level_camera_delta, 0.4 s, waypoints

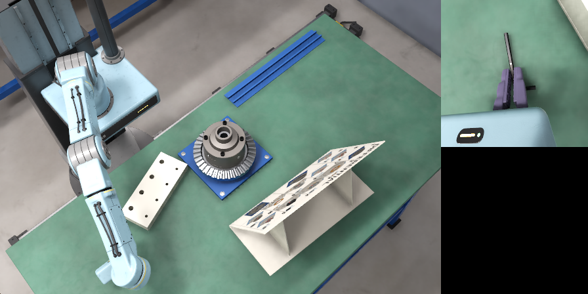R -356 1438 456, -39 79 48, 77 0 63, 6. Base. Camera 1453, -3 87 49, 100 4 0

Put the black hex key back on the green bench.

R500500500500500500515
